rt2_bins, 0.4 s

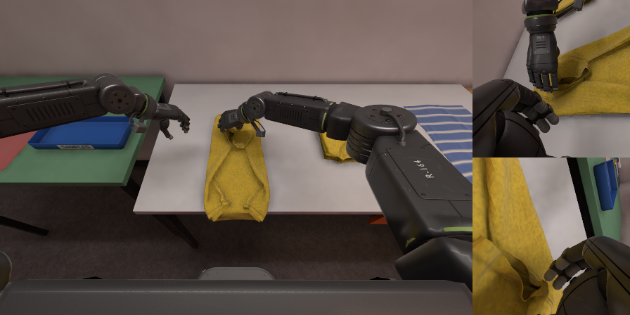R 631 20 866, 48 -1 -88, -10 99 -6, 38, tips 13 14 104, 18 65 105, 3 64 105, -11 62 102, -24 64 92. L 519 182 964, 1 0 -100, -61 79 0, 35, tips 12 -16 104, 18 -63 105, 3 -63 105, -10 -64 102, -24 -65 92. Base. Head 0 54. Camera 127 1 1385, 58 0 -82, 0 -100 0

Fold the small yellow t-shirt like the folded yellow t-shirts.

0 128 129 134 128 130 128 145 128 129 128 128 127 128 128 128 128 128 128 128 128 128 128 128 128 128 128 128 128 144 128 128 128 128 128 128 128 128 128 128 128 128 128 128 128 128 128 128 128 128
